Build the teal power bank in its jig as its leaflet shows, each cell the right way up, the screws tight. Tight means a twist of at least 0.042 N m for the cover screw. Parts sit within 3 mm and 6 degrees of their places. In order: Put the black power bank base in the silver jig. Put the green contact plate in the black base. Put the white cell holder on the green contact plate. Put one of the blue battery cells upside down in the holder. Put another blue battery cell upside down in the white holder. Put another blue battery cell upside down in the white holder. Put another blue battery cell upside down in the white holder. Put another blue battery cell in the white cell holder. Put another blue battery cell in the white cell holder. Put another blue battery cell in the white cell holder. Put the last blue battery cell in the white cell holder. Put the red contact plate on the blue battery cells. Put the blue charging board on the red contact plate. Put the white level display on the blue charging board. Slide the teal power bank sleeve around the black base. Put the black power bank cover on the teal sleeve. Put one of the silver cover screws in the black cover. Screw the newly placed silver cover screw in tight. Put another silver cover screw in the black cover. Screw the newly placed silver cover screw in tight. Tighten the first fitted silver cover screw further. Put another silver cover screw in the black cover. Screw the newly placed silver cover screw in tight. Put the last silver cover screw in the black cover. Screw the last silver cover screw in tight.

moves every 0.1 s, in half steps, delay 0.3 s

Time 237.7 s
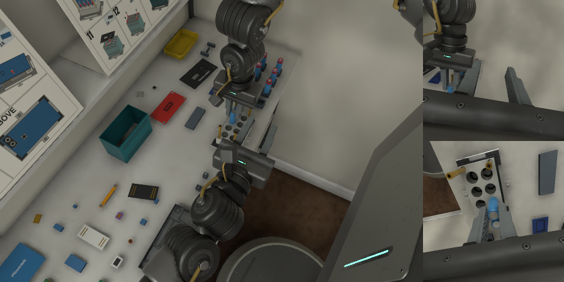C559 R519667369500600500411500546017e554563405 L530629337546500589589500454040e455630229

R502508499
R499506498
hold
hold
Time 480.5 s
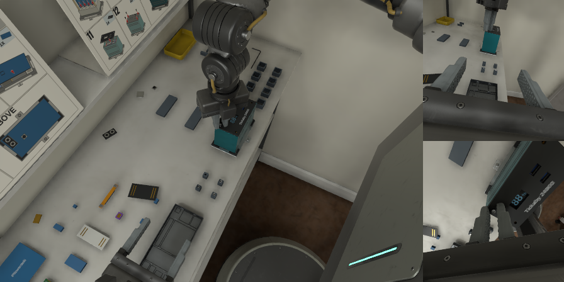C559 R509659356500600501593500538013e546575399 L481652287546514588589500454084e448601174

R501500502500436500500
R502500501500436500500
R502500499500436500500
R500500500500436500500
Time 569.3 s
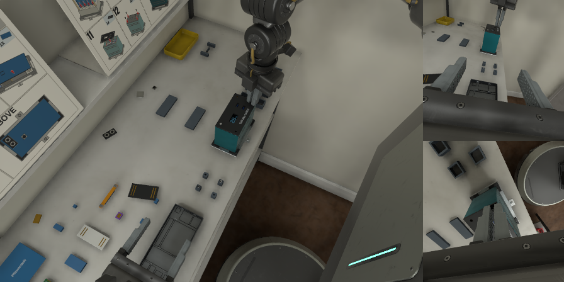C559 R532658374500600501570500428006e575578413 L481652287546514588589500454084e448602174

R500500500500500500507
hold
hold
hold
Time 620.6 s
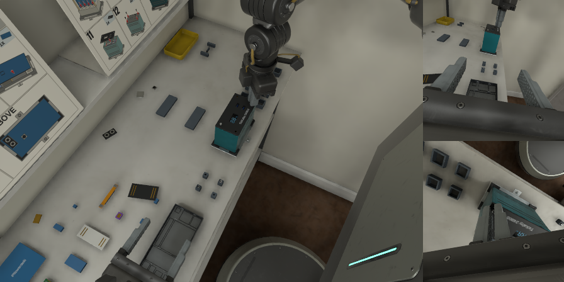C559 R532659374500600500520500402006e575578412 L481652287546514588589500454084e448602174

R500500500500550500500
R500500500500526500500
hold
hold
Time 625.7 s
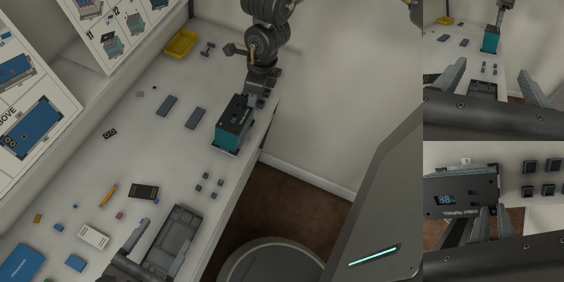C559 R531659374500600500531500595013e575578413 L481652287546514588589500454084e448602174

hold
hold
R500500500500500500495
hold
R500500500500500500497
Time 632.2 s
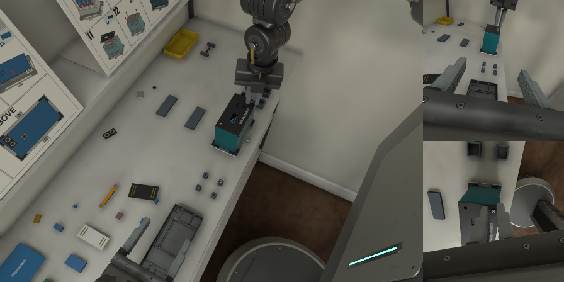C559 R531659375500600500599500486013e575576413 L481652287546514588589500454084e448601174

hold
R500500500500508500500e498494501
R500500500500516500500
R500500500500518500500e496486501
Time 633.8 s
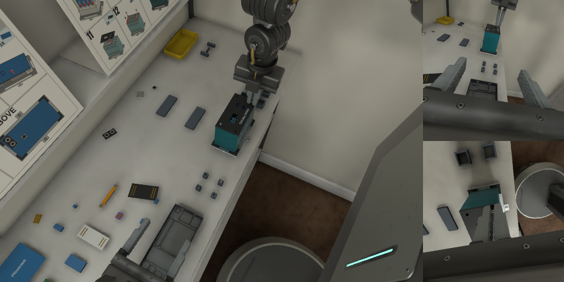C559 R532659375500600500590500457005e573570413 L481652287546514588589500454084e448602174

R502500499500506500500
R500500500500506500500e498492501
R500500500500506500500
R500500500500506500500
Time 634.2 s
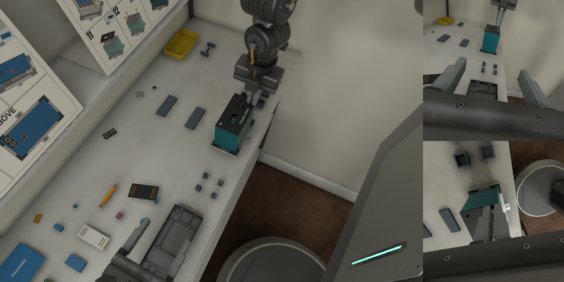C559 R531659375500600500588500452005e573569413 L481652287546514588589500454084e448601175

R500500500500506500500
R500500500500508500500
R500500500500500500500
hold
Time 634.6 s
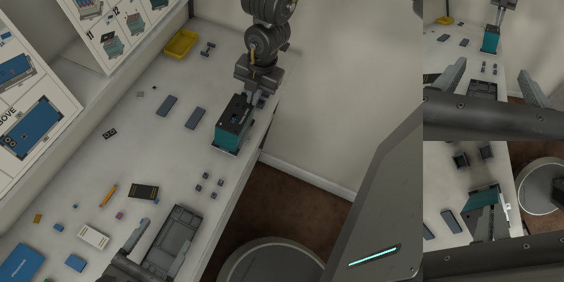C559 R531659375500600500586500449005e572568413 L481652287546514588589500454084e448601174

hold
hold
hold
hold
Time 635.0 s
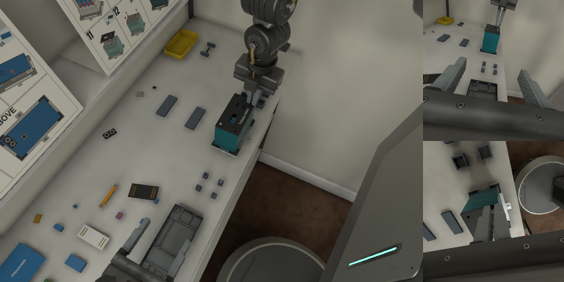C559 R531659375500600500585500447005e572568413 L481652287546514588589500454084e448601174

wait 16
R500500500500504500500
R500500500500516500500
R500500500500526500500
R500500500500528500500
R500500500500494500500
hold
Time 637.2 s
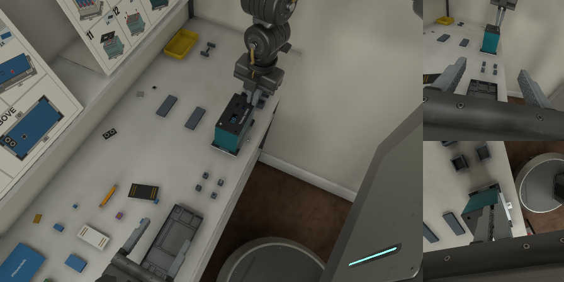C559 R531659375500600500581500442005e572568413 L481652287546514588589500454084e448601174

hold
hold
hold
R500500500500500500514
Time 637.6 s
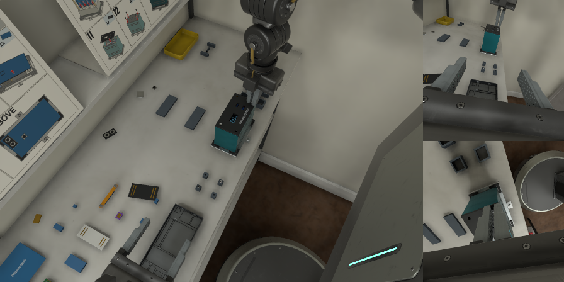C559 R532659375500600500581500442005e572569413 L481652287546514588589500454084e448601174

R500500500500500500507
hold
hold
hold
hold
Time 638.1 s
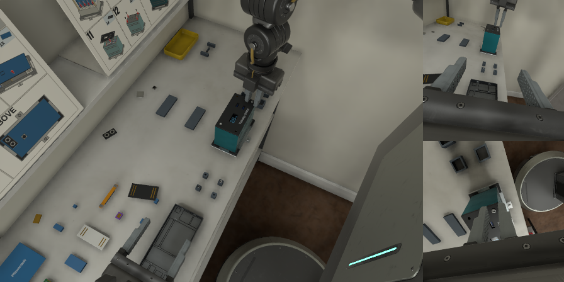C559 R531659375500600500581500442012e572569413 L481652287546514588589500454084e448601174

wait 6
R500500500500498500500
hold
R500500500500498500500
R500500500500498500500
hold
hold
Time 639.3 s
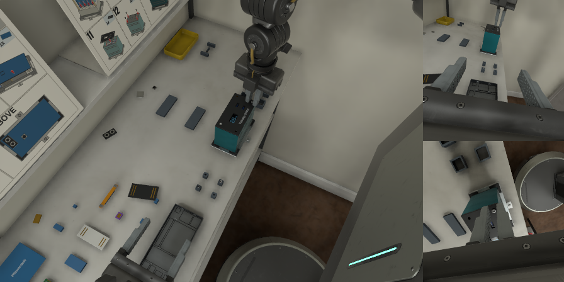C559 R531659375500600500582500442012e572569413 L481652287546514588589500454084e448601174

hold
hold
R502500499
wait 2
R500498500500500500488
hold
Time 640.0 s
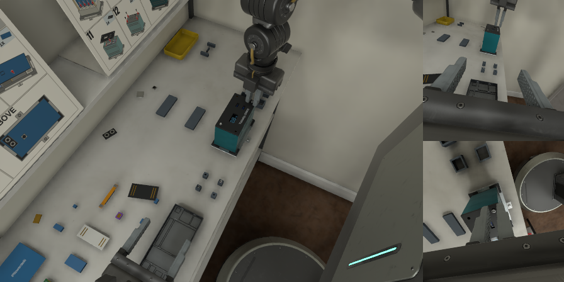C559 R532659375500600500582500443012e572569413 L481652287546514588589500454084e448601174

hold
hold
hold
hold
hold
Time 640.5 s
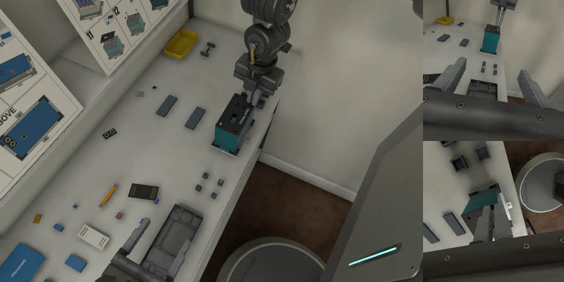C559 R532659375500600500582500443005e572569413 L481652287546514588589500454084e448601174

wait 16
R500500500500502500500
R500500500500510500500
R500500500500518500500
R500500500500522500500
R500500500500522500500
R500500500500522500500
R500500500500492500500
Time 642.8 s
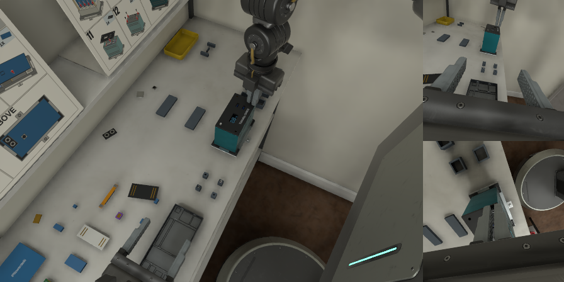C559 R532659375500600500578500438005e572569413 L481652287546514588589500454084e448601174

hold
hold
hold
hold
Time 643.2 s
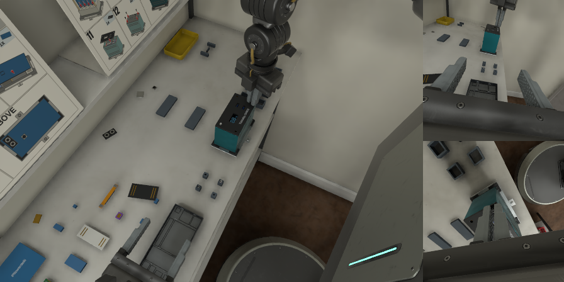C559 R532659374500600500573500432005e573569413 L481652287546514588589500454084e448601174

R500500500500500500514
R500500500500500500507
hold
hold
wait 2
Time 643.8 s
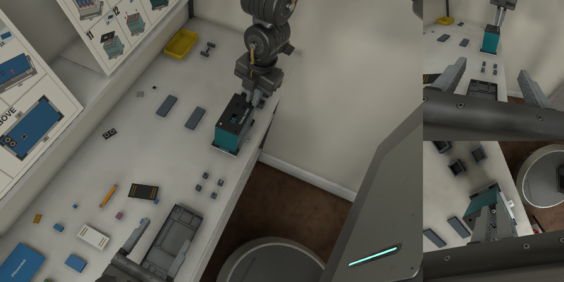C559 R532659375500600500576500434012e573569413 L481652287546514588589500454084e448601174

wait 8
R500494500
R498488501500500500503e496480499
R495486497
R491488490500500500504e482472495
R481490478500496500500e463470488
R466492468500490500500e446468480 Le499502498
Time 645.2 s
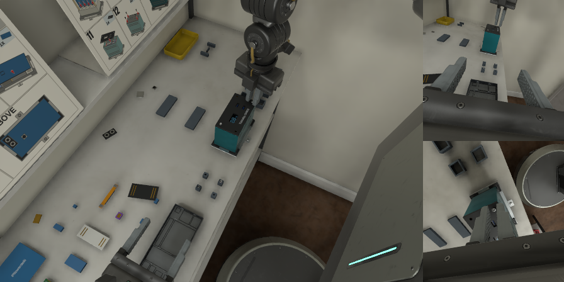C559 R531658375500600500576500434012e572568413 L481652287546514588589500454084e448601174

R453496461500484500500
R448498457500482500500
R445494453500480500500
R447502453500480500500
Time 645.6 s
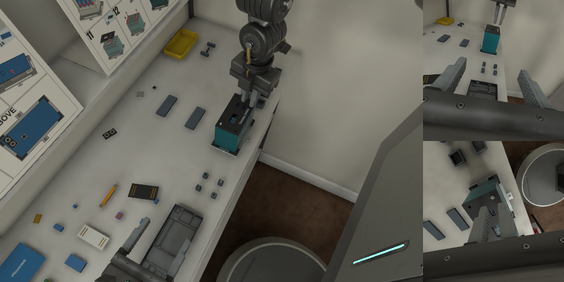C559 R527655371500600500578500437016e565561410 L481652287546514588589500454084e448601175

R452504458500482500500
R461506465500486500500e454500470
R474510476
R486512487
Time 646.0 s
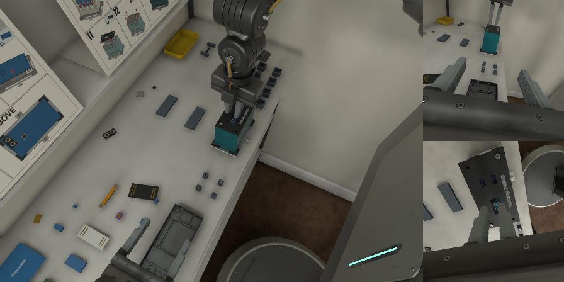C559 R516655361500600500586500448016e551561403 L481652287546514588589500454084e448601174

hold
hold
hold
hold
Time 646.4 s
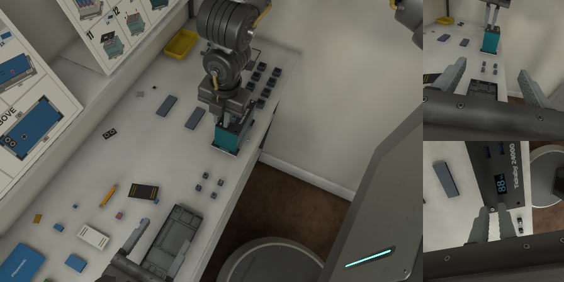C559 R510657356501600501589500454016e544562398 L481652287546514588589500454084e448602174

R500504500498500501503
R499506502498500501497
R499506502
R499504502
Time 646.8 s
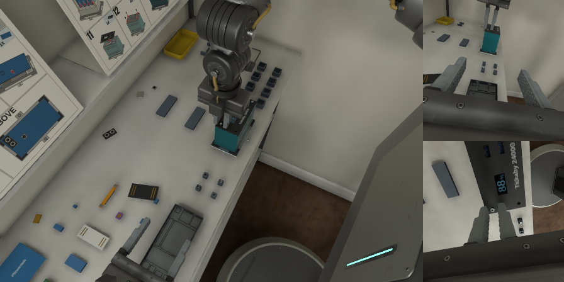C559 R510658356500600500589500454016e544563398 L481652287546514588589500454084e448602174

hold
hold
hold
R502502499
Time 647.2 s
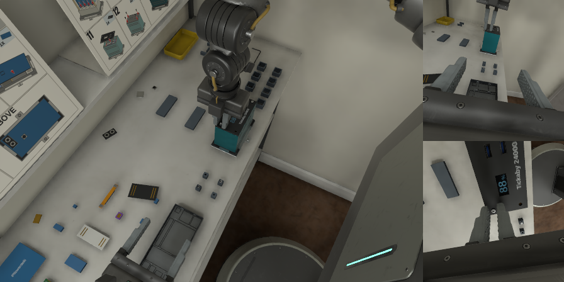C559 R510659356500600500589500454013e544564399 L481652287546514588589500454084e448602174

hold
hold
hold
R499500498500500500487
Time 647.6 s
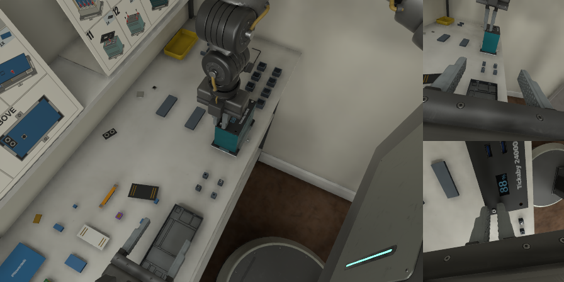C559 R510659356500600500589500454013e544564399 L481652287546514588589500454084e448602174

hold
R500500500
hold
hold
hold
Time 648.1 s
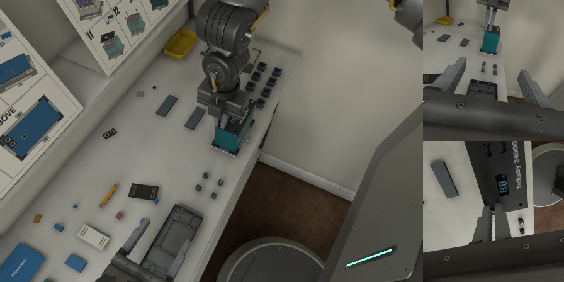C559 R510659356500600500589500454006e544564398 L481652287546514588589500454084e448602174

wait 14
R500500500500506500500
R500500500500518500500
R500500500500528500500
R500500500500532500500
R500500500500532500500
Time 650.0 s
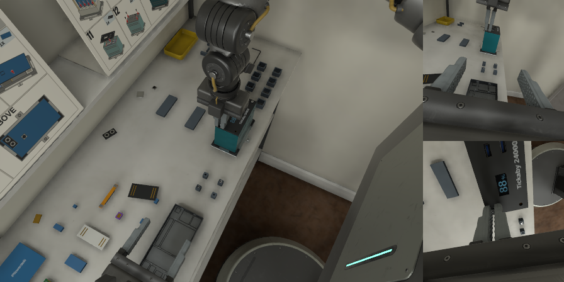C559 R510659356500600500588500452006e544564399 L481652287546514588589500454084e448602174

R500500500500532500500
R500500500500532500500
R500500500500532500500
R500500500500532500500
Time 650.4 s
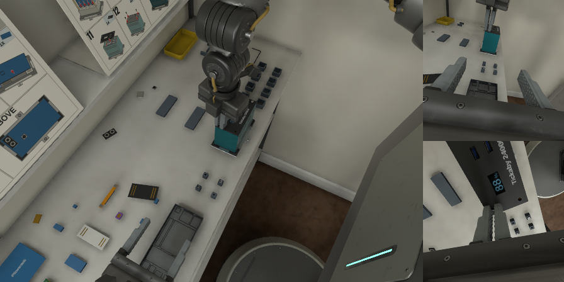C559 R510659356500600500576500435006e544565399 L481652287546514588589500454084e448602174

R500500500500532500500
R500500500500532500500
R500500500500532500500
R500500500500532500500
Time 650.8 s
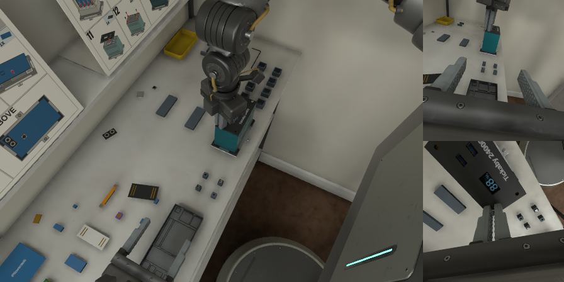C559 R510659356500600500559500419006e545566399 L481652287546514588589500454084e448602174

R500500500500532500500
R500500500500532500500
R500500500500532500500
R500500500500530500500
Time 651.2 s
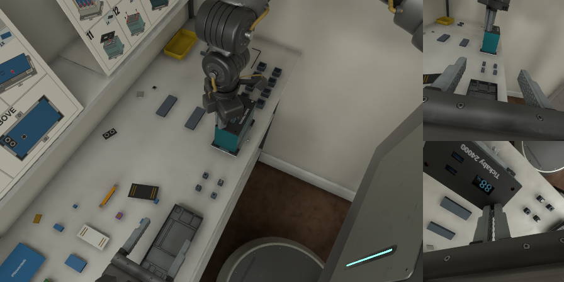C559 R510659356500600500538500407006e545567399 L481652287546514588589500454084e448602174

R500500500500532500500
R500500500500524500500
R500500500500512500500
hold
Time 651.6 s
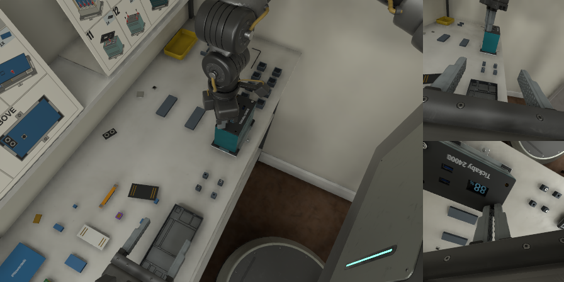C559 R510659356500600500516500401006e545568399 L481652287546514588589500454084e448602174

hold
R500500500500500500514
R500500500500500500507
hold
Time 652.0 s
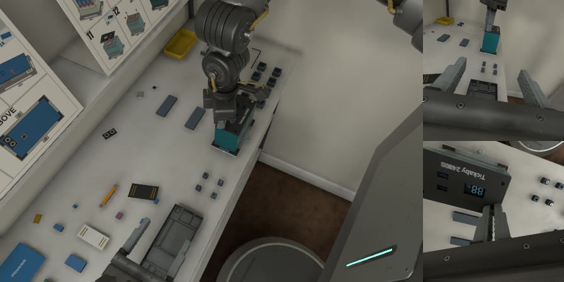C559 R510659356500600500505500400006e545569399 L481652287546514588589500454084e448602174

hold
hold
hold
hold
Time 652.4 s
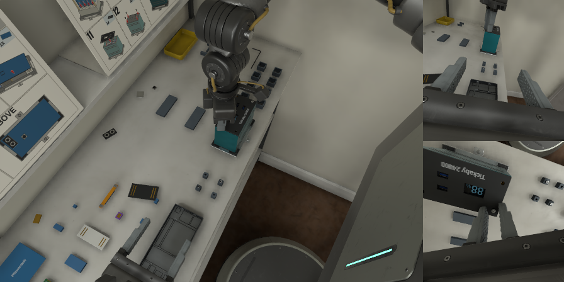C559 R509659356500600500505500400013e545569399 L481652287546514588589500454084e448602174

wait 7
R500500500500486500500
R500500500500462500500
R500500500500444500500
R500500500500436500500
R500500500500436500500
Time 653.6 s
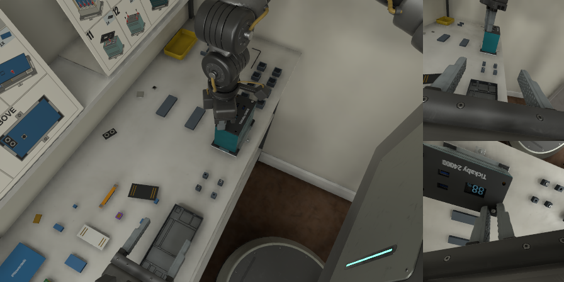C559 R510659356500600500512500401013e545569399 L481652287546514588589500454084e448602174

R500500500500436500500
R502500499500436500500
R502500499500436500500
R500500500500436500500
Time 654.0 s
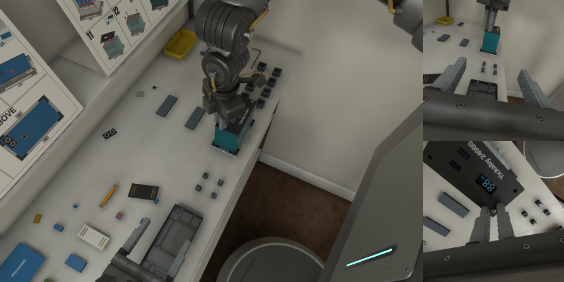C559 R509659356500600500554500416013e545568399 L481652287546514588589500454084e448602174

R500500500500436500500
R500500500500436500500
R502500499500436500500
R502500499500436500500
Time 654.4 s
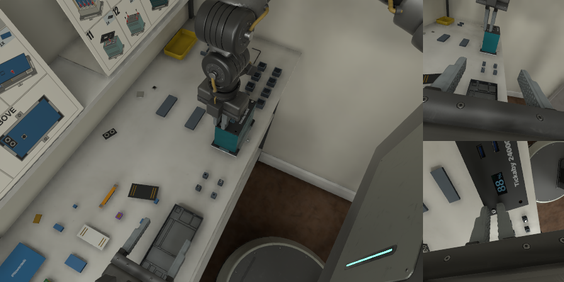C559 R509659356500600500586500449013e545567399 L481652287546514588589500454084e448602174

R500500500501436502500
R500500500501436502500
R500500500500436500500
R500500500500438500500
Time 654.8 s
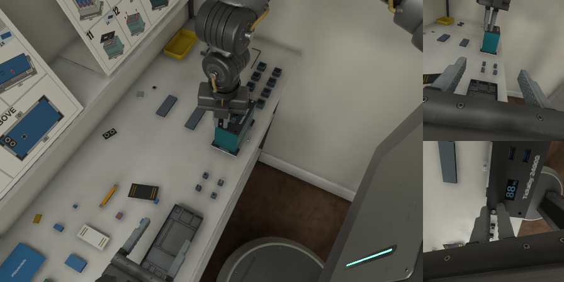C559 R510659356500600500600500494013e544566399 L481652287546514588589500454084e448602174

R500500500500436500500
R501500502500436500500
R501500502500436500500
R501500502500438500500
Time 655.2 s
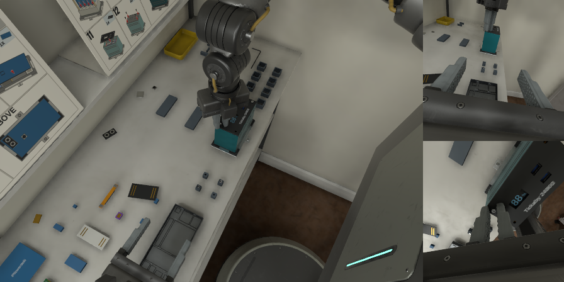C559 R509659356499600500592500539013e544566399 L481652287546514588589500454084e448602174

R500500500500436500500
R498500501500436500500
R498500501500436500500
R500500500500436500500
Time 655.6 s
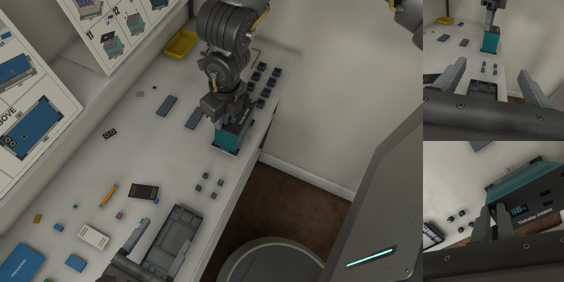C559 R510659356500600500565500576013e544565399 L481652287546514588589500454084e448602174

R501500498500436500500
R501500498500436500500
R500500500500450500500
R501500502500476500500
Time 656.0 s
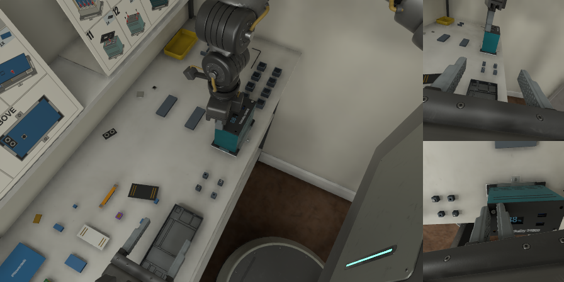C559 R509659356500600500524500597013e544564398 L481652287546514588589500454084e448602174

hold
hold
hold
hold
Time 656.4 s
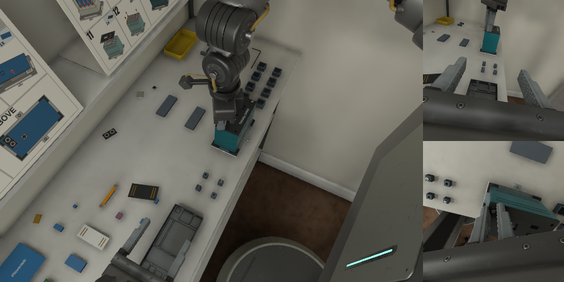C559 R509659356500600500495500600013e544564398 L481652287546514588589500454084e448602174

hold
hold
R500500500500500500488
hold
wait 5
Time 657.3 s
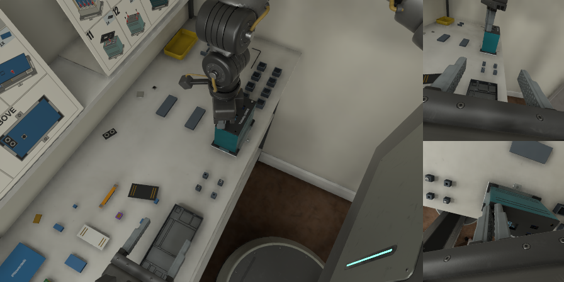C559 R509659356500600500496500600006e544563398 L481652287546514588589500454084e448602174

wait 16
R500500500500516500500
R500500500500546500500
R500500500500568500500
R500500500501574502500
R500500500500576500500
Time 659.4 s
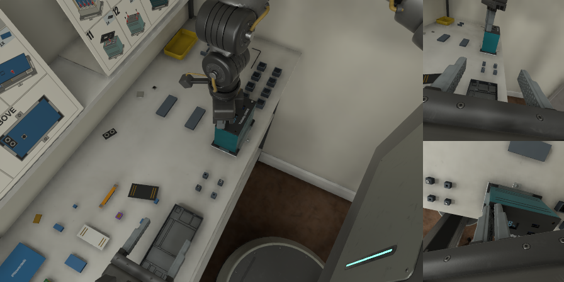C559 R509659356500600500504500600006e544564398 L481652287546514588589500454084e448602174

R500500500500576500500
R500500500500472500500
hold
hold
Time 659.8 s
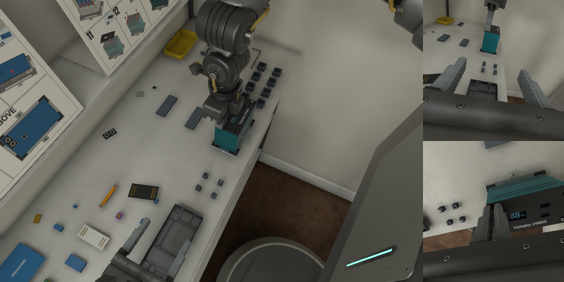C559 R509659356500600500555500584006e544566399 L481652287546514588589500454084e448602174

hold
hold
R500500500500500500514
R500500500500500500507
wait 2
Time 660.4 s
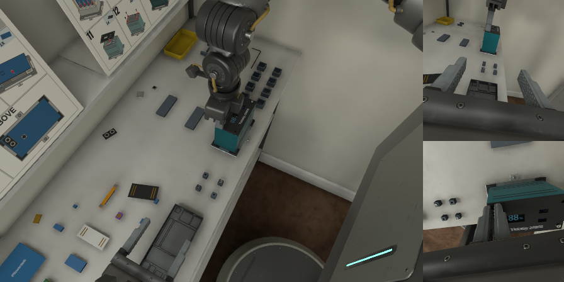C559 R509659356500600500538500593006e544566399 L481652287546514588589500454084e448602174

hold
hold
hold
hold
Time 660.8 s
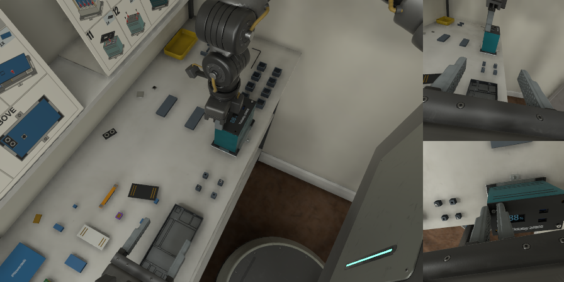C559 R509659356500600500537500593013e544566399 L481652287546514588589500454084e448602174

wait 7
R500500500500498500500
R500500500500496500500
hold
R502500499
hold
hold
hold
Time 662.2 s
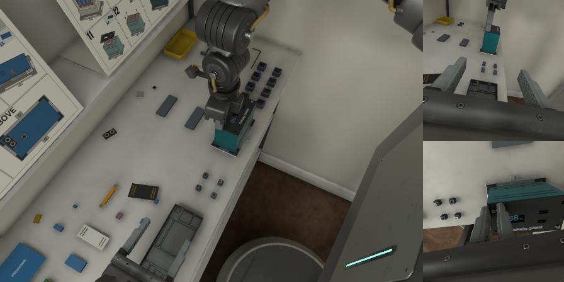C559 R509659356500600500536500593013e544566399 L481652287546514588589500454084e448602174

R501500502
hold
hold
hold
R500500500500500500488
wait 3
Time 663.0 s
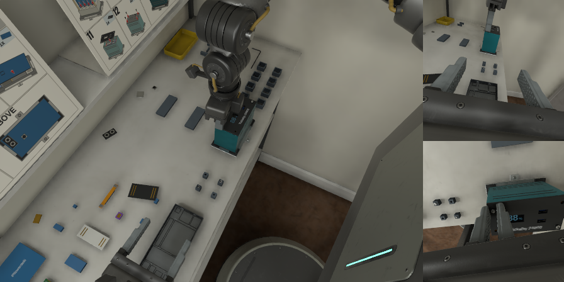C559 R509659356500600500536500593013e545566399 L481652287546514588589500454084e448602174

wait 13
R500500500
hold
hold
hold
hold
hold
R500500500500504500500
R500500500500514500500
R500500500500520500500
R500500500500522500500
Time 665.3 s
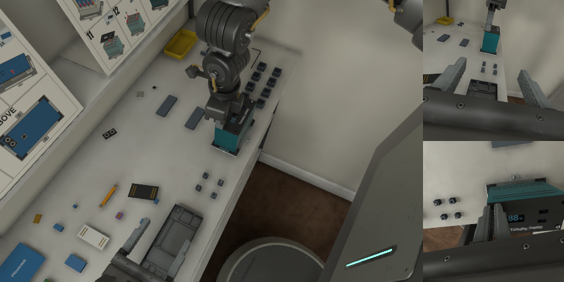C559 R509659356500600500536500593006e544566399 L481652287546514588589500454084e448602174

R500500500500522500500
R500500500500522500500
R500500500500520500500
R500500500500514500500
